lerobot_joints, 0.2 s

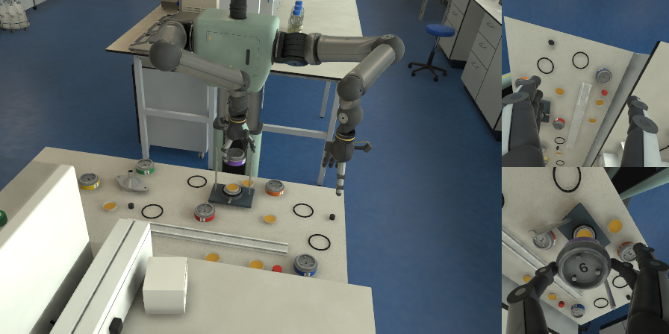R joints 100 -7 -110 122 -67 -3 71, 277 62 222, 0 0 -100, -83 56 0, 75, tips 0 -50 145, 23 78 145, 0 43 146, -23 78 145. L joints 128 64 -133 104 -79 14 -45, 483 431 333, 0 -1 -100, 98 18 0, 126, tips 0 76 145, 23 -74 147, 0 -74 147, -23 -74 147. Torso joints 882. Base. Camera 1661 288 1162, -81 -9 -58, -16 98 7
{"right_j1.pos": 100.1, "right_j2.pos": -7.3, "right_j3.pos": -110.1, "right_j4.pos": 121.6, "right_j5.pos": -66.5, "right_j6.pos": -2.6, "right_j7.pos": 70.9, "right_grip.pos": 60, "right_thumb_x.pos": 0.0, "right_thumb_y.pos": -49.8, "right_thumb_z.pos": 145.1, "right_index_x.pos": 23.0, "right_index_y.pos": 78.1, "right_index_z.pos": 145.3, "right_middle_x.pos": 0.0, "right_middle_y.pos": 43.0, "right_middle_z.pos": 146.5, "right_ring_x.pos": -23.0, "right_ring_y.pos": 77.7, "right_ring_z.pos": 144.5, "left_j1.pos": 128.4, "left_j2.pos": 64.1, "left_j3.pos": -132.6, "left_j4.pos": 103.7, "left_j5.pos": -79.1, "left_j6.pos": 13.9, "left_j7.pos": -44.7, "left_grip.pos": 100, "left_thumb_x.pos": 0.0, "left_thumb_y.pos": 75.7, "left_thumb_z.pos": 144.9, "left_index_x.pos": 23.0, "left_index_y.pos": -74.1, "left_index_z.pos": 146.5, "left_middle_x.pos": 0.0, "left_middle_y.pos": -74.1, "left_middle_z.pos": 146.5, "left_ring_x.pos": -23.0, "left_ring_y.pos": -74.1, "left_ring_z.pos": 146.5, "t1.pos": 881.9, "forward.pos": 0.0, "left.pos": 0.0, "turn_left.pos": 0.0}

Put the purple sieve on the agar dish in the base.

{"right_j1.pos": 93.8, "right_j2.pos": -8.9, "right_j3.pos": -116.4, "right_j4.pos": 117.2, "right_j5.pos": -63.8, "right_j6.pos": -9.0, "right_j7.pos": 67.3, "right_grip.pos": 48, "right_thumb_x.pos": 0.0, "right_thumb_y.pos": -27.7, "right_thumb_z.pos": 143.1, "right_index_x.pos": 23.0, "right_index_y.pos": 77.7, "right_index_z.pos": 145.4, "right_middle_x.pos": 0.0, "right_middle_y.pos": 10.2, "right_middle_z.pos": 139.5, "right_ring_x.pos": -23.0, "right_ring_y.pos": 77.7, "right_ring_z.pos": 144.4, "left_j1.pos": 128.5, "left_j2.pos": 64.2, "left_j3.pos": -132.6, "left_j4.pos": 103.8, "left_j5.pos": -79.2, "left_j6.pos": 14.0, "left_j7.pos": -44.9, "left_grip.pos": 100, "left_thumb_x.pos": 0.0, "left_thumb_y.pos": 75.7, "left_thumb_z.pos": 144.9, "left_index_x.pos": 23.0, "left_index_y.pos": -74.1, "left_index_z.pos": 146.5, "left_middle_x.pos": 0.0, "left_middle_y.pos": -74.1, "left_middle_z.pos": 146.5, "left_ring_x.pos": -23.0, "left_ring_y.pos": -74.1, "left_ring_z.pos": 146.5, "t1.pos": 881.6, "forward.pos": 0.0, "left.pos": 0.1, "turn_left.pos": 0.0}
